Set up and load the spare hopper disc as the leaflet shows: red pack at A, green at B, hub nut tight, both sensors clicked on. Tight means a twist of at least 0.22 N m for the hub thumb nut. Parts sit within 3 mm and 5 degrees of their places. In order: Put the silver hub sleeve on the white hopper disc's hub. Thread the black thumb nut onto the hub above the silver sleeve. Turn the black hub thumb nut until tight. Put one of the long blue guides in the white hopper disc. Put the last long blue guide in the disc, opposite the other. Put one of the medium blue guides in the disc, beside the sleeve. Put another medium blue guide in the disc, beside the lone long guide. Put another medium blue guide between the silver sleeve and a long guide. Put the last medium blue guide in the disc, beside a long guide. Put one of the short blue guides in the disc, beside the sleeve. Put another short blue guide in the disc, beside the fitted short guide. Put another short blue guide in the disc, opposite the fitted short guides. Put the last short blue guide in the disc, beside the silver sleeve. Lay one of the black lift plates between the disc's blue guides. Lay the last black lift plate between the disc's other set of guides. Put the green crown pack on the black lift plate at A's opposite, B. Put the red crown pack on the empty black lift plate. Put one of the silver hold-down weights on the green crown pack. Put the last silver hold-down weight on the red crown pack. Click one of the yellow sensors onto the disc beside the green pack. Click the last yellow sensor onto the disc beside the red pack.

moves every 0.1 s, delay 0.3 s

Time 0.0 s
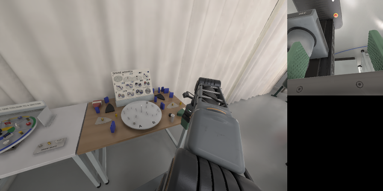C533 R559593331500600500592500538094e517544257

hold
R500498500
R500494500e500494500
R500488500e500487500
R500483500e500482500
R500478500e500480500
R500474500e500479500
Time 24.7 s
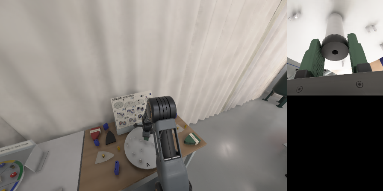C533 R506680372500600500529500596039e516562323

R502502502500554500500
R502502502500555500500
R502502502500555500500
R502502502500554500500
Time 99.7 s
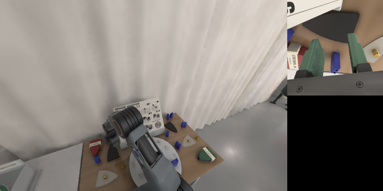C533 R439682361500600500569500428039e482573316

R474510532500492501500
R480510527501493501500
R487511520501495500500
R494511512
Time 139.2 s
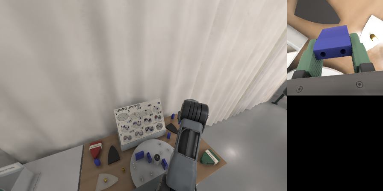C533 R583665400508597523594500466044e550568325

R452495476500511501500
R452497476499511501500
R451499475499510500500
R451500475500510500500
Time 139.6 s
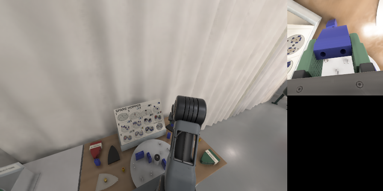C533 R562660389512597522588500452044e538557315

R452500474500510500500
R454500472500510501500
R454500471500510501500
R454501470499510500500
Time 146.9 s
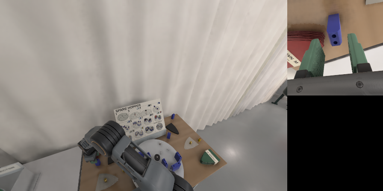C533 R413690334500600500512500401039e466581305

R500516501
R501521501
R501521501
R501517501
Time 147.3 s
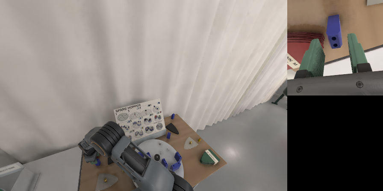C533 R412693335500600500512500401039e466583305

R501512500
R501507500
hold
hold
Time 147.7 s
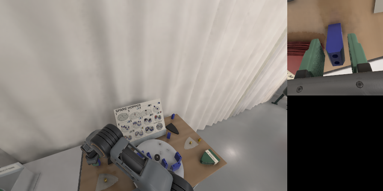C533 R413701335500600500512500401039e463588307

R500499500500500500473
hold
hold
hold
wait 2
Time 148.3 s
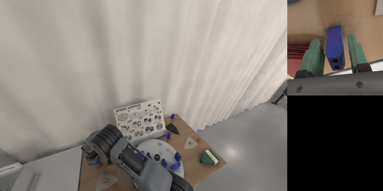C533 R413702335500600500512500401039e463589307

hold
hold
R500498500
R501489500
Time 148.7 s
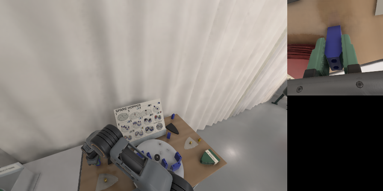C533 R413702335500600500512500401022e463589307

R504480500500498500500
R513478500500492500500
R523480500500485500500
R528483500500482500500
R530486499500481500500
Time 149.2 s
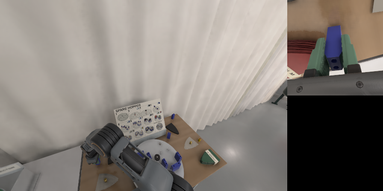C533 R414697335500600500513500401022e465586306

R530489499500481499500
R531490499500481499500
R531490500500481500500
R531490500500481500500
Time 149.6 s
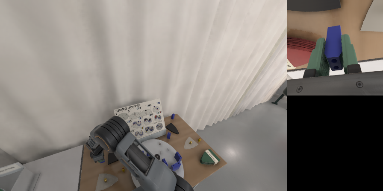C533 R425689335499600500538501407022e472575306

R531491500500482499500
R530491500500482499500
R531491500500481500500
R532492500500481500500
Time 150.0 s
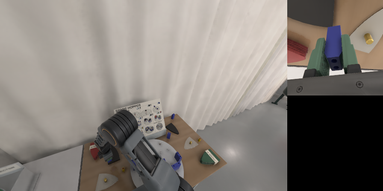C533 R439685335499600500564501423022e480567305

R530495500500482499500
R527498500500484499500
R520503501500489500500
R512506500500494500500
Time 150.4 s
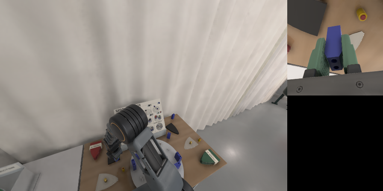C533 R453681335499600500583501444022e488560304

R505505500
hold
hold
B499500500
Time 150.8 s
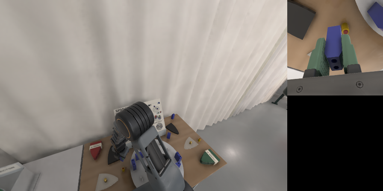C533 R462682335499600500592501460022e492558305

B491500500
B476500500
R501499498500500500500 B461500500
B453500500
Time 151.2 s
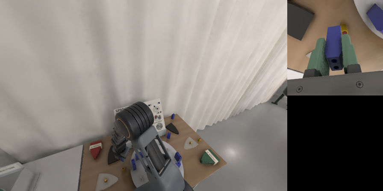C533 R462683334500600500592500460022e492558305

B451500500
B455500500
B466500500
B482500499
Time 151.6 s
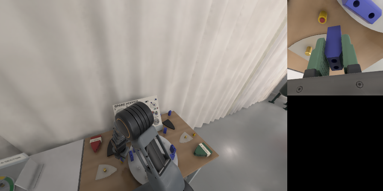C533 R462683335500600500592500460022e491559308

hold
hold
hold
hold
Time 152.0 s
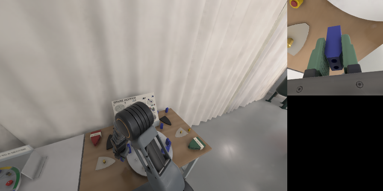C533 R462682335500600500592500460022e491559306

hold
R501499500
R506493501500498500500
R513488503500496500500
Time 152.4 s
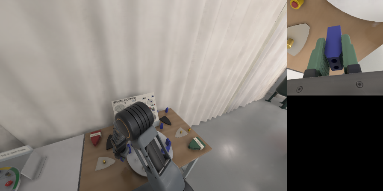C533 R462683335500600500592500460022e492559305

R527488506500493500500
R539491508500490500500
R546495510500488500500
R547499512500488499500
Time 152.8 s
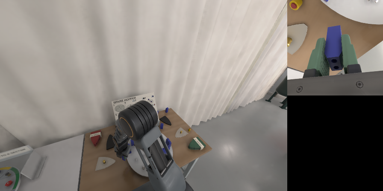C533 R466679336500600500593500464022e495557304

R544503512500489499500
R541505511501489499500
R534509508501491499500
R525512506500493499500
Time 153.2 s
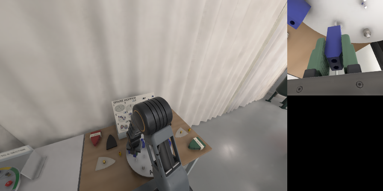C533 R486678340499600500598501481022e505553305

R513513503
R504512501500499500500
R500507499
R500502500
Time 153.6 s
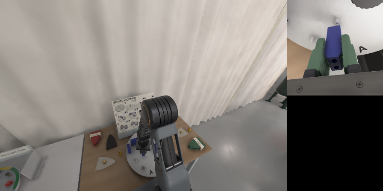C533 R500682343500600500600500493022e511554310

hold
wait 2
R500500500501500500500
R500501500
R500503499
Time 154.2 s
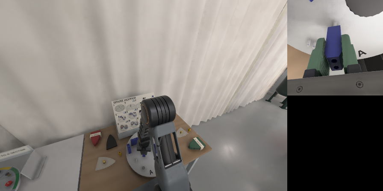C533 R500685343500600500600500494022e511556313

R500505499
R500505500
R500505500
R500505500
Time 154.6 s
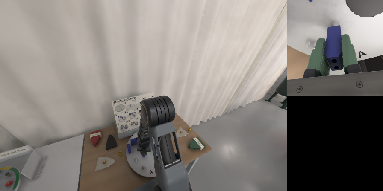C533 R500686343500600501600500494022e510556313

R500505500
R500504501
R500504501
R500505500
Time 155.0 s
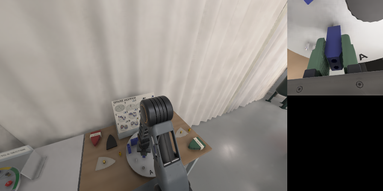C533 R500688343500600501600500494022e510558316

R500505500
R500505500
R500505500
R500505500
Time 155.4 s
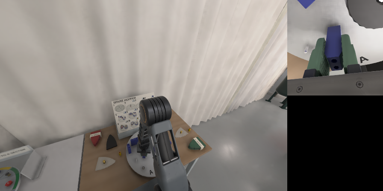C533 R500690343500600501600500494022e509559317

R500505500
hold
R500500500
hold
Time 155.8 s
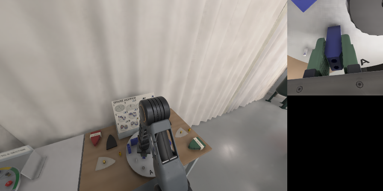C533 R500692343500600501600500494022e508561319

hold
hold
hold
hold
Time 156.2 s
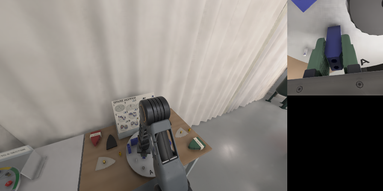C533 R500692343500600501600500494022e508561319

R500500500500500500515
R500500500500500500512
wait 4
R500495500
R500485500
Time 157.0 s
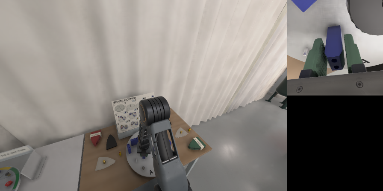C533 R500692343500600501600500494034e508561319

R501473502
R503461504500499500500
R509462512500495500505
R516478524500489500500
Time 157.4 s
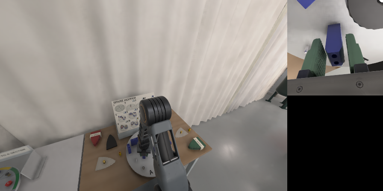C533 R500689343500600501600500494034e509558316

R521491534500484500500
R524498537499482499500
R524500536500481499500
R523502536500481500500
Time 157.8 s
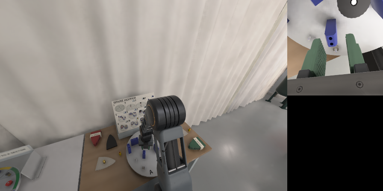C533 R504674349499600501600500502034e516551307

R523503537500482500500
R524502538500482499500
R525502538500482499500
R525502537501482500500
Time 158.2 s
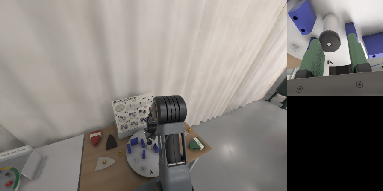C533 R514674365499600500595501531039e521556315

R524502537501482500500
R523502536500482499500
R522503536500481499500
R523503536501482500500
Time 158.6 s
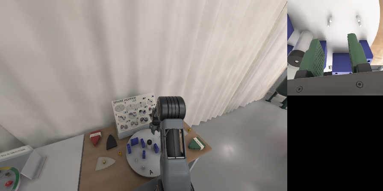C533 R525675382499600500583500556039e526563324

R523503535501482500500
R523503536500482500500
R522505536500482500500
R521511535501483500500
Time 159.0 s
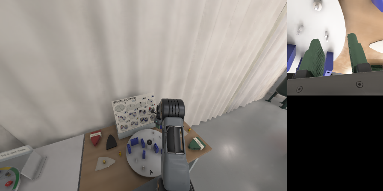C533 R536676398500600500564500577039e531572333

R517517528501487499500
R508523515501493499500
R502524505
R500520500
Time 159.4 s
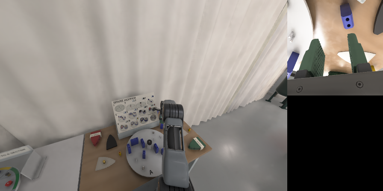C533 R546679414499600500540500592039e536586341

R499513500
hold
hold
hold
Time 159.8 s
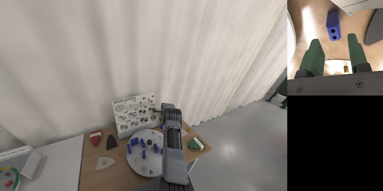C533 R548689418500600500534500594039e537596345

hold
R501509500
R501517499499499500500
R501521499
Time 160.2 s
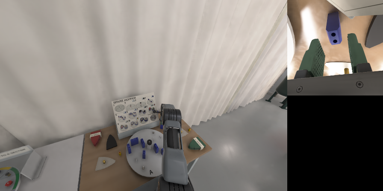C533 R548690418500600501534499594039e537596345

R500519500
R500516500
R500511500
R500506500
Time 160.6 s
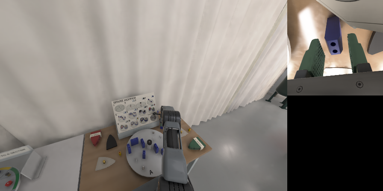C533 R548697418500600499533500594039e537601347

hold
hold
R500500500500500500473
hold
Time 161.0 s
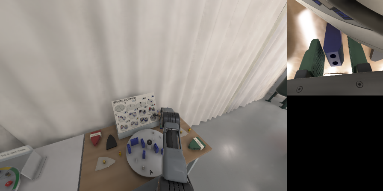C533 R548701418500600500533500594039e537605348

hold
hold
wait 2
R500498500
R501489500
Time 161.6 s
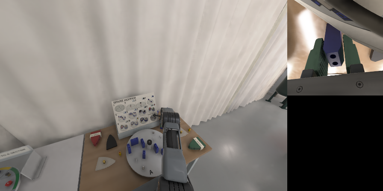C533 R548701418500600500533500594022e537605348

R500478499
R495467493500501500500
R488461484500503500500
R478465475500504500500
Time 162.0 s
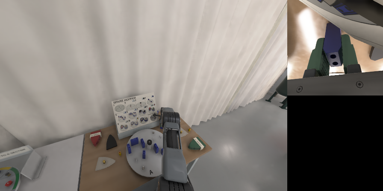C533 R548699418500600500533500594022e537603347

R469474468500505500500
R464481465499505500500
R461484464499505501500
R460487463499506501500
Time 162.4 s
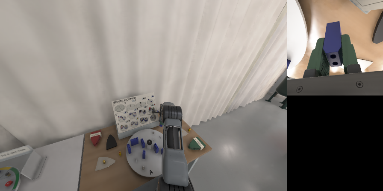C533 R543684411500600500537499593022e534586342

R460489463499506500500
R458490464500505500500
R457490464500505500500
R459490463499506500500
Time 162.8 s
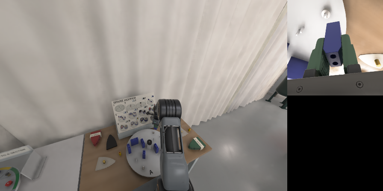C533 R527677396500600500545500590022e526571332

R462489462499506501500
R465490460500505501500
R466491458500505500500
R470492457499505500500
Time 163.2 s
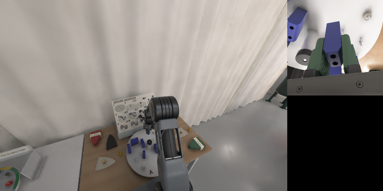C533 R508673380501600500552499585022e517561322

R474492455499506501500
R479495452499506501500
R483500451499505500500
R488511456499504500500
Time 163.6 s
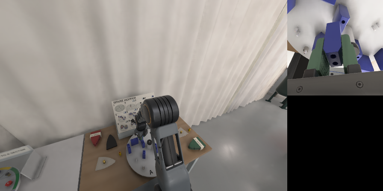C533 R494668361501600501559499581022e512553309

R493523465500504500500
R496530481
R498530495
R500524500
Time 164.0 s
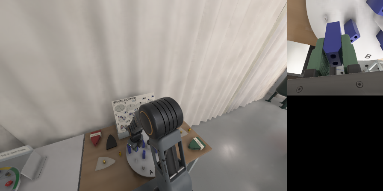C533 R486669341500600500565500576022e510549299

R500516499
R500508499
hold
hold
